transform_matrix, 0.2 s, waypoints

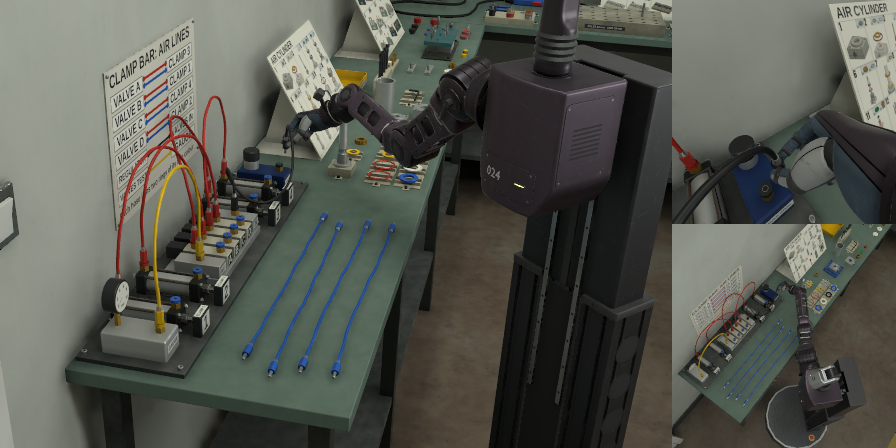R 90 -773 122, 70 -10 -71, -18 -98 -4, 2, tips 9 29 104, 13 49 105, 5 38 52, -8 35 47, -17 32 45. Base. Camera 1131 990 924, -50 -74 -45, -84 55 3
matrix: 0.691 -0.180 0.700 0.090 -0.158 -0.983 -0.097 -0.773 0.706 -0.044 -0.707 0.122; gripper: 0.002; thumb: 0.009 0.029 0.104; index: 0.013 0.049 0.105; middle: 0.005 0.038 0.052; ring: -0.008 0.035 0.047; little: -0.017 0.032 0.045
base: 0.000 0.000 0.000

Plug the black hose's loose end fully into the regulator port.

matrix: 0.690 -0.187 0.699 0.093 -0.166 -0.981 -0.099 -0.774 0.704 -0.048 -0.708 0.118; gripper: 0.000; thumb: 0.014 0.048 0.096; index: 0.016 0.030 0.097; ring: -0.008 0.036 0.047
